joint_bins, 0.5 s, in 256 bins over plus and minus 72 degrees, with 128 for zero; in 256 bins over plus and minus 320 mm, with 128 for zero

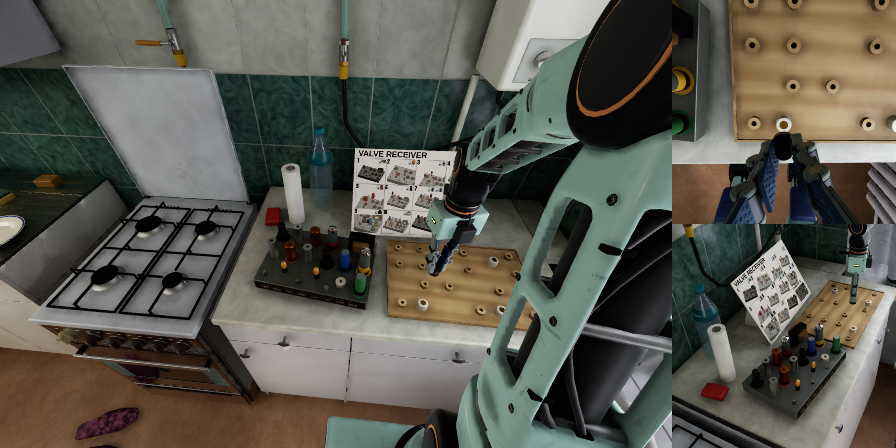R joints 9 16 1 118 -1 46 -23, 433 -61 187, 0 0 -100, 26 -97 1, 16. Torso joints 432. Base. Camera 2 143 713, 72 7 -69, 10 -100 0

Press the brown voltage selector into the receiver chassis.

103 128 138 121 125 134 164 0 128 128 128 128
